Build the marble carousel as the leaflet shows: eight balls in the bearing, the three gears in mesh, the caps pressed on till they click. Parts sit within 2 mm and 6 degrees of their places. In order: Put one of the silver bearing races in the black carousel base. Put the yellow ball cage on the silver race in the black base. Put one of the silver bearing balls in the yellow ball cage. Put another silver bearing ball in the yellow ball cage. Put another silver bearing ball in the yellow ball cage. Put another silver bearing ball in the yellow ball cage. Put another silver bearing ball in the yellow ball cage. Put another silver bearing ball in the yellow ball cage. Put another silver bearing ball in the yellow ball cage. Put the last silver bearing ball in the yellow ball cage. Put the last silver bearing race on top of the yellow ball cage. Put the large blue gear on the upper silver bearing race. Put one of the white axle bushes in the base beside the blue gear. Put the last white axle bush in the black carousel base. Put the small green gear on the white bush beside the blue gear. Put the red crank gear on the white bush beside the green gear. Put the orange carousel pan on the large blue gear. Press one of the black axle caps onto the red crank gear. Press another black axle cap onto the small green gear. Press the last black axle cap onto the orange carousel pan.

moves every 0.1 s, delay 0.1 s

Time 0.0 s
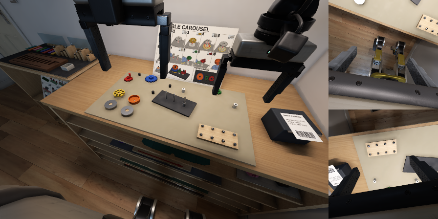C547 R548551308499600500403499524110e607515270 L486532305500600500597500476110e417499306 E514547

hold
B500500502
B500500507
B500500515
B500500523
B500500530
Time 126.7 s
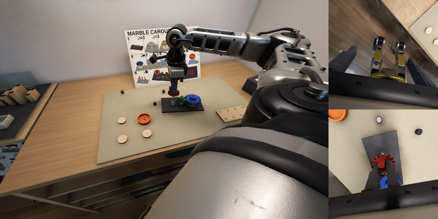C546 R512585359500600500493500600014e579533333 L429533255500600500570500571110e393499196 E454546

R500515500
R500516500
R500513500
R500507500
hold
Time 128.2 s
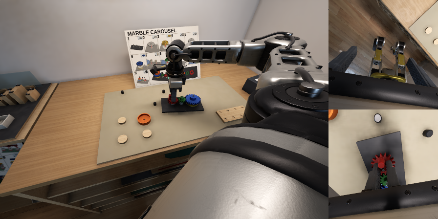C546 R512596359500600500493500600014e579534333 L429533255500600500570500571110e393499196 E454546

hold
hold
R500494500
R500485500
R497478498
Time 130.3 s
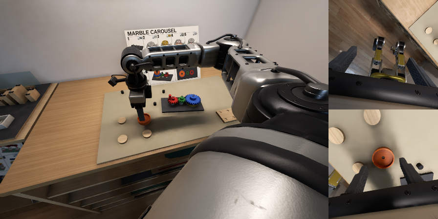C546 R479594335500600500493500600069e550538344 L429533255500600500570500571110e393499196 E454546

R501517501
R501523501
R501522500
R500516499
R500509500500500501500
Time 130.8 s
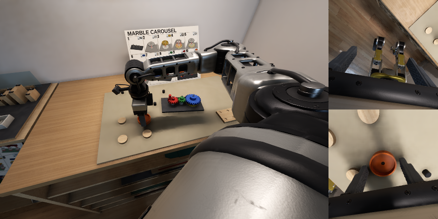C546 R479604336500600500493500600069e550542344 L429533255500600500570500571110e393499196 E454546

R500504500
hold
hold
R500500500500500500460
R500500500500500500460
R500500500500500500460
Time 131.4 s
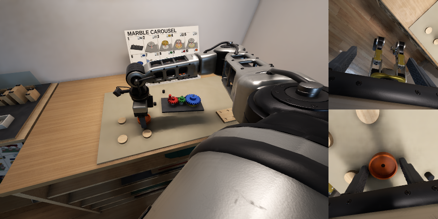C546 R479605336500600500493500600058e551542344 L429533255500600500570500571110e393499196 E454546

R500500500500500500490
R500495500500500500490
R500486500500500500490
R503476502e505487501
R508469504
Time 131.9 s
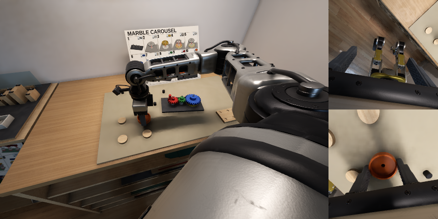C546 R479602336500600500493500600056e551541344 L429533255500600500570500571110e393499196 E454546

R519469508
R532476514
R540484518
R544489520
R544492520
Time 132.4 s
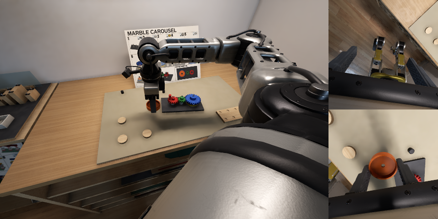C546 R492588341499600500493500600056e565534340 L429533255500600500570500571110e393499196 E454546

R544495520499500499500
R545498520
R545500520
R545500520
R544500520
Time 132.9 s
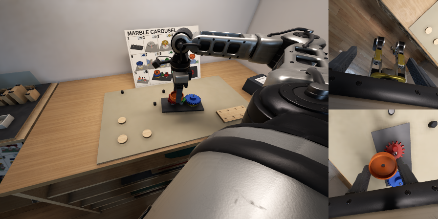C546 R517586353500600500493500600056e585531328 L429533255500600500570500571110e393499196 E454546

R539500518
R529500513
R517500508
hold
hold
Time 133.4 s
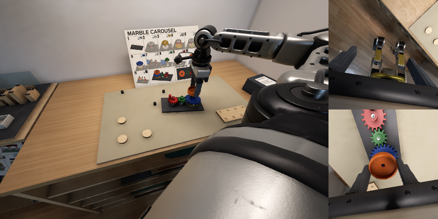C546 R536586361500600500493500600056e595529319 L429533255500600500570500571110e393499196 E454546

hold
hold
R500506500
R500512500
R500513500
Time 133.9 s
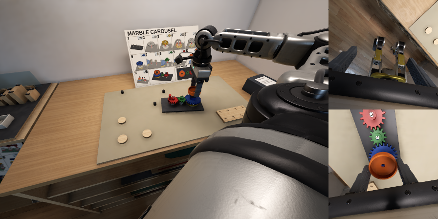C546 R536587361500600500493500600056e595529320 L429533255500600500570500571110e393499196 E454546

R500511500
R500506500
R500502500
hold
hold
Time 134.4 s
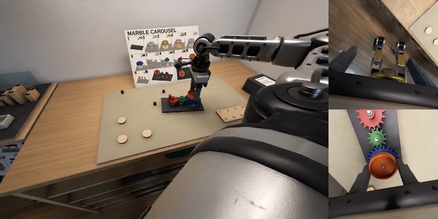C546 R536591361500600500493500600056e594529320 L429533255500600500570500571110e393499196 E454546

R500501500
R500502500
hold
hold
R500500500500500500515
R500500500500500500511
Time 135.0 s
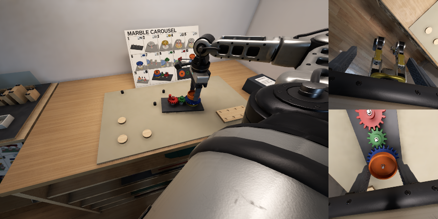C546 R536592361500600500493500600056e594529320 L429533255500600500570500571110e393499196 E454546

hold
hold
R500499500
R499492501
R496485503
R486485509
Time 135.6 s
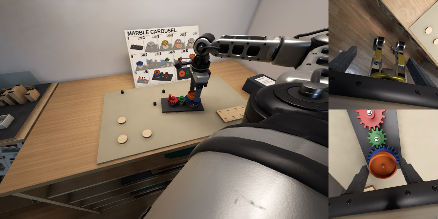C546 R536590361500600500493500600067e594529320 L429533255500600500570500571110e393499196 E454546

R476490516
R467495522
R463499526
R461502527e462505528
R461505526501500500477e460502525
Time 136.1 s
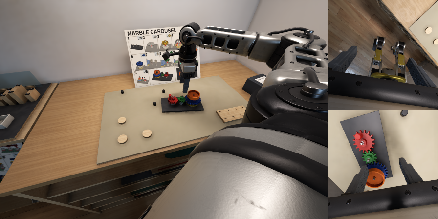C546 R522586371500600499493501600067e582532331 L429533255500600500570500571110e393499196 E454546

R462510526
R465514524501500500472
R474516518
R484514511
R494508506
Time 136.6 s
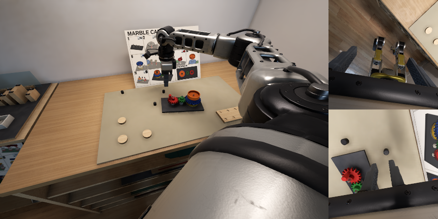C546 R502591384500600500493500600025e561535342 L429533255500600500570500571110e393499196 E454546

hold
R500500500
hold
R500501500
R500506500
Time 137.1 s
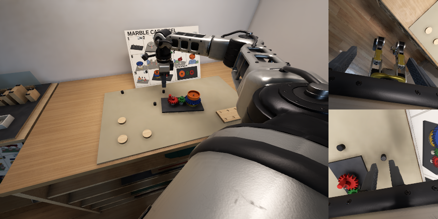C546 R501593385500600500493500600025e559536342 L429533255500600500570500571110e393499196 E454546

R500513501
R500520501
R500524500
R500520500
R500512500
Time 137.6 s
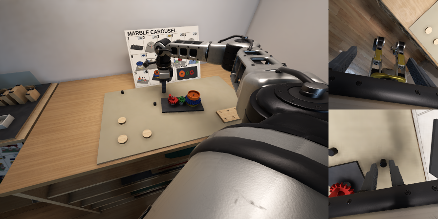C546 R501603385500600500493500600025e558538342 L429533255500600500570500571110e393499196 E454546

R500505500
hold
R500500500
R500500500500500500474
hold
hold
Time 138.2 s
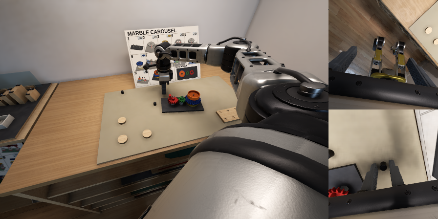C546 R501605385500600500493500600014e558539342 L429533255500600500570500571110e393499196 E454546

hold
R500495500
R500486500
R501476498
R503467493
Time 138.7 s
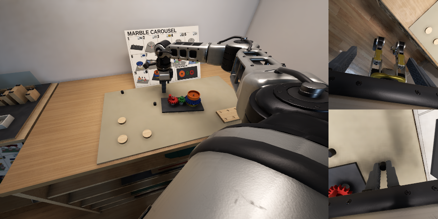C546 R501602385500600500493500600014e558539342 L429533255500600500570500571110e393499196 E454546

R507467483
R513475470
R517483460499500500500
R519489456
R518494461
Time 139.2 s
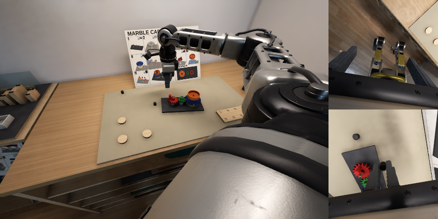C546 R507587371500600501493499600014e573533337 L429533255500600500570500571110e393499196 E454546

R513498470
R507500482
R503501493
hold
hold
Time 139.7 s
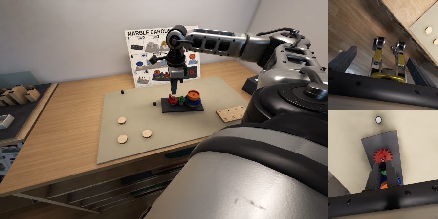C546 R512585359500600500493500600014e579533333 L429533255500600500570500571110e393499196 E454546

hold
R500506500
R500511500
R500511500
R500510500
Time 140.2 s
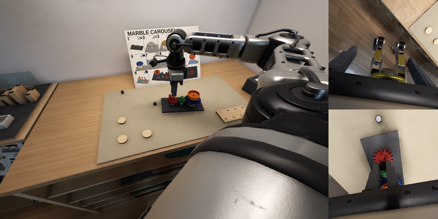C546 R512589359500600500493500600014e579533333 L429533255500600500570500571110e393499196 E454546

R500509500
R500507500
R500504500
hold
hold
R500506500
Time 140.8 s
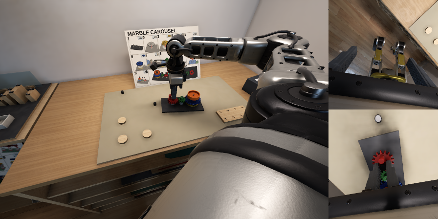C546 R512592359500600500493500600014e579534333 L429533255500600500570500571110e393499196 E454546

R500509500
hold
hold
R500503500
R501500500
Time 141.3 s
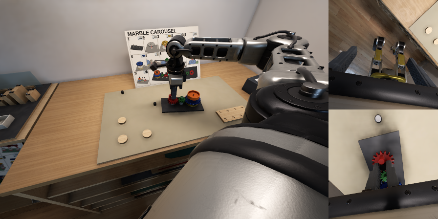C546 R512592360500600500493500600014e579534334 L429533255500600500570500571110e393499197 E454546

R500499500
hold
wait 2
R500499500500500500514
R500499500500500500510
hold
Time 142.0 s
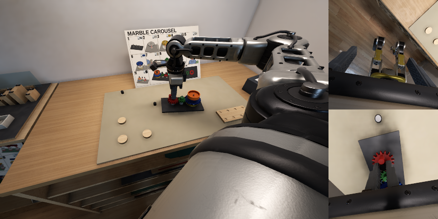C546 R512592359500600500493500600015e579534333 L429533255500600500570500571110e393499196 E454546

hold
R500495500
R499486500
R491484500
R477490501
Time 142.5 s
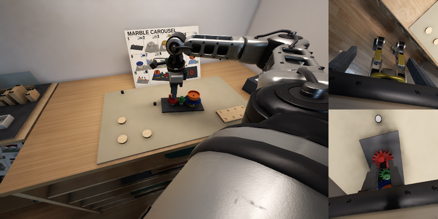C546 R512589359500600500493500600024e579533333 L429533255500600500570500571110e393499196 E454546

R465499502500500500504e470501517
R457509502e462502518
R460515501
R472517500
R485513500
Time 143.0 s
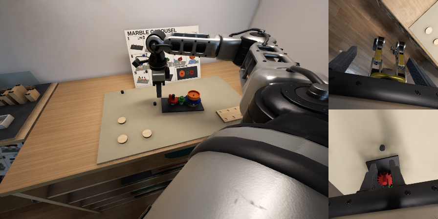C546 R493590360500600500493500600028e563535341 L429533255500600500570500571110e393499196 E454546

R495506500
R499501500500500500503
hold
R500500500500500500495
hold
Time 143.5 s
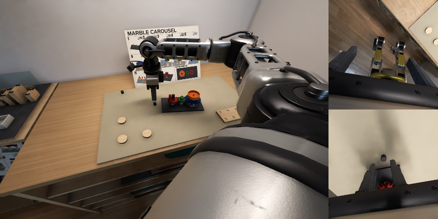C546 R489593360500600500493500600031e559536342 L429533255500600500570500571110e393499196 E454546

hold
hold
R501506500
R501513500
R501520501
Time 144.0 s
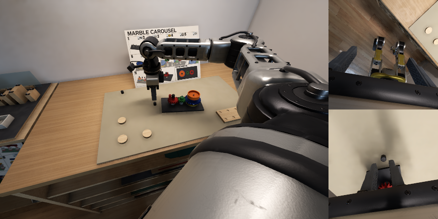C546 R490595360500600500493500600026e559537342 L429533255500600500570500571110e393499196 E454546

R500524501
R500520500
R500512500
R500506500
hold
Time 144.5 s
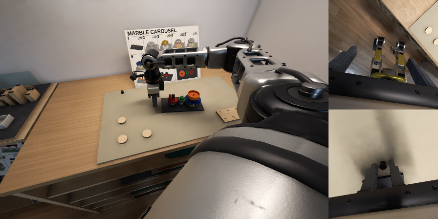C546 R490604360500600500493500600026e559539342 L429533255500600500570500571110e393499196 E454546

hold
R500500499500500500474
hold
hold
hold
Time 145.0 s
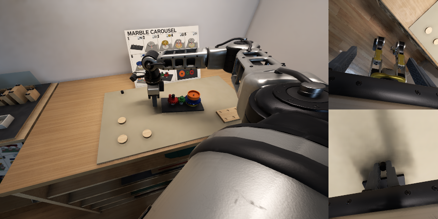C546 R490605360500600500493500600014e558539342 L429533255500600500570500571110e393499196 E454546

R500498501
R500489501
R500479500
R500468500
R502463500
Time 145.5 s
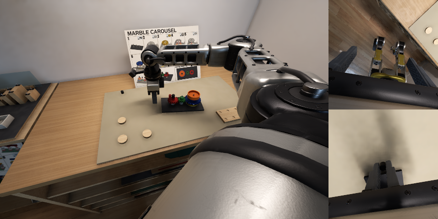C546 R490598360500600500493500600014e559538342 L429533255500600500570500571110e393499196 E454546

R509467500500500500500
R518476500
R532487500
R544497499
R551501499
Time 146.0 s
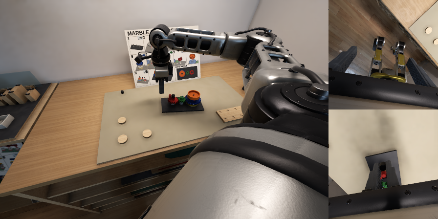C546 R501585360500600500493500600014e567534340 L429533255500600500570500571110e393499196 E454546

R550502500
R540501500
R527500500
R514500500
hold
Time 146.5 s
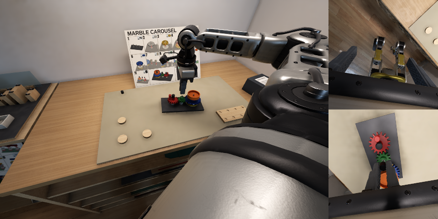C546 R522585360500600500493500600014e586531328 L429533255500600500570500571110e393499196 E454546

hold
hold
R499505500
R499510500
R500512500
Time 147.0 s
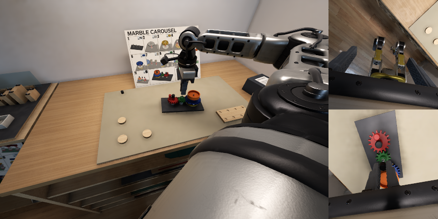C546 R522587360500600500493500600014e587531328 L429533255500600500570500571110e393499196 E454546

R500511500
R500509500
R500507500
R500504500
hold
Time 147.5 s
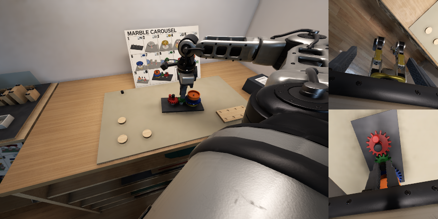C546 R522592360500600500493500600014e586532328 L429533255500600500570500571110e393499196 E454546

hold
R500505500
R500509500
hold
hold
R500504500
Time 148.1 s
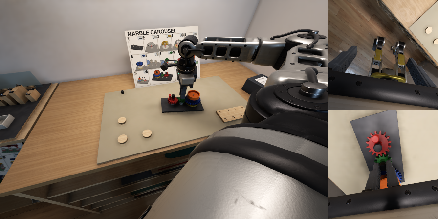C546 R522592360500600501493499600014e586532328 L429533255500600500570500571110e393499197 E454546

R500500500
R500499500
hold
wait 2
R500499500500500500514
R500499500500500500510
